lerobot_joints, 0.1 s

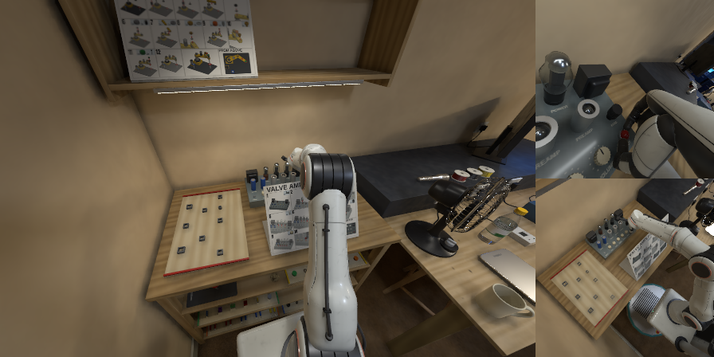R joints 18 37 85 -56 49 67, 717 -301 874, 0 0 -100, 38 -93 0, 9, tips 24 44 155, 25 84 156, 9 64 89, -14 60 80, -31 60 72. Torso joints 465. Base. Camera 26 132 1545, 77 -21 -61, -27 -96 0
{"j1.pos": 17.6, "j2.pos": 36.7, "j3.pos": 84.6, "j4.pos": -56.5, "j5.pos": 48.8, "j6.pos": 66.5, "grip.pos": 6, "thumb_x.pos": 24.1, "thumb_y.pos": 44.0, "thumb_z.pos": 154.6, "index_x.pos": 25.3, "index_y.pos": 84.1, "index_z.pos": 156.5, "middle_x.pos": 9.0, "middle_y.pos": 64.0, "middle_z.pos": 89.3, "ring_x.pos": -14.0, "ring_y.pos": 60.1, "ring_z.pos": 79.8, "little_x.pos": -31.0, "little_y.pos": 59.7, "little_z.pos": 71.9, "t1.pos": 464.6, "forward.pos": 0.0, "left.pos": 0.0, "turn_left.pos": 0.0}

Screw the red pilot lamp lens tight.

{"j1.pos": 17.4, "j2.pos": 36.9, "j3.pos": 84.4, "j4.pos": -57.4, "j5.pos": 49.4, "j6.pos": 67.2, "grip.pos": 6, "thumb_x.pos": 24.1, "thumb_y.pos": 43.1, "thumb_z.pos": 154.5, "index_x.pos": 25.4, "index_y.pos": 84.1, "index_z.pos": 156.5, "middle_x.pos": 9.0, "middle_y.pos": 63.5, "middle_z.pos": 89.6, "ring_x.pos": -14.3, "ring_y.pos": 60.4, "ring_z.pos": 79.6, "little_x.pos": -30.3, "little_y.pos": 59.3, "little_z.pos": 72.1, "t1.pos": 464.5, "forward.pos": 0.0, "left.pos": -0.1, "turn_left.pos": 0.0}
